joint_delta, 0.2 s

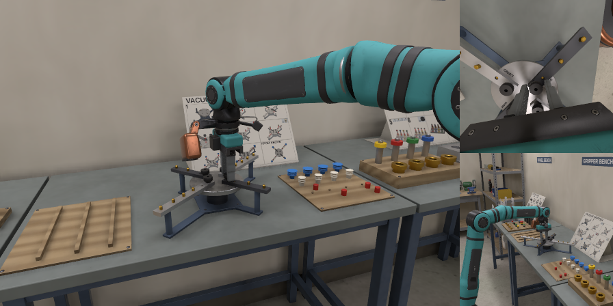R joints -16 10 89 0 80 -73, 732 197 92, 0 0 -100, -100 1 0, 33. Camera -25 487 412, 89 -35 -30, -37 -93 -2

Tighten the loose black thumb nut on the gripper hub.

R501502498503504148500
